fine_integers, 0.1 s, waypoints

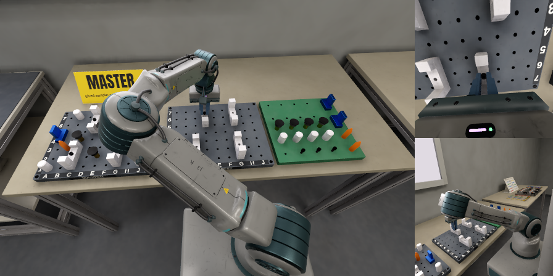R 549 153 60, 1 1 -100, -4 100 1, 11. Base. Head -1 54. Camera -4 149 645, 58 -1 -81, -1 -100 0
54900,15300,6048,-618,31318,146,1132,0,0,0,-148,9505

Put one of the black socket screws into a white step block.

54860,15307,5980,-899,31323,147,0,-9,2,-1,-167,9491
